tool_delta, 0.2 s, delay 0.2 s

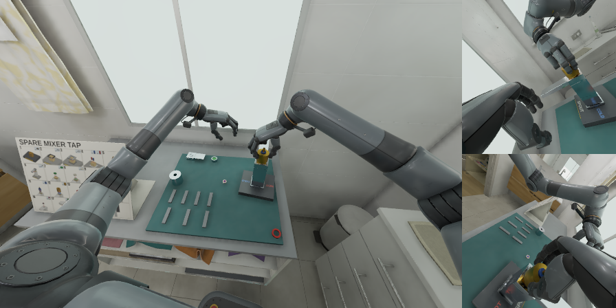R 119 390 421, 1 100 -1, -99 1 11, 34, tips 17 20 123, 26 69 124, 6 73 125, -13 40 65. L -16 394 552, 34 94 5, -93 35 -12, 47, tips 17 -15 124, 26 -78 125, 6 -78 125, -13 -41 66. Base. Head 15 43. Camera 599, 0 68 74, 100 0 0

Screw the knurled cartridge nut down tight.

R499502501499501592484t503529492i499485496m500482494r500500495 L500501500500500500499t500500500i500500500m500501500r500500500 B500500500
